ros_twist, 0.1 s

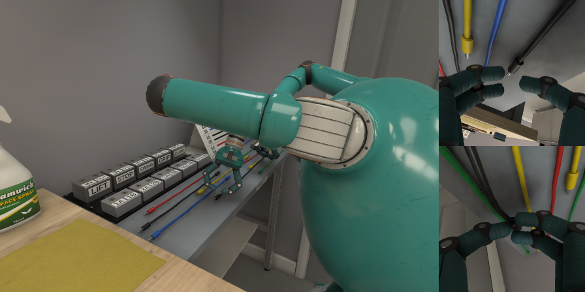R 418 -191 884, 21 -46 -86, 97 -3 26, 1, tips 0 -10 129, 12 11 131, -12 6 130. L 356 170 875, -6 50 -86, -81 -53 -25, 16, tips 0 17 129, 12 -16 130, -12 -16 131. Base. Camera -106 659 1262, 65 -69 -33, -72 -69 3

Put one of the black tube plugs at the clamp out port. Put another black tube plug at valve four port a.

right_twist: {linear: {x: 0.000, y: 0.000, z: 0.000}, angular: {x: 0.00, y: 0.00, z: 0.00}}
right_gripper: {position: 0.000}
right_thumb: {thumb_x: 0.000, thumb_y: 0.000, thumb_z: 0.000}
right_index: {index_x: 0.000, index_y: 0.000, index_z: 0.000}
right_middle: {middle_x: 0.000, middle_y: 0.000, middle_z: 0.000}
left_twist: {linear: {x: -0.001, y: 0.004, z: -0.047}, angular: {x: 0.00, y: 0.00, z: 0.00}}
left_gripper: {position: 0.016}
left_thumb: {thumb_x: 0.000, thumb_y: 0.000, thumb_z: 0.000}
left_index: {index_x: 0.000, index_y: 0.000, index_z: 0.000}
left_middle: {middle_x: 0.000, middle_y: 0.000, middle_z: 0.000}
cmd_vel: {linear: {x: 0.000, y: 0.000}, angular: {z: 0.00}}
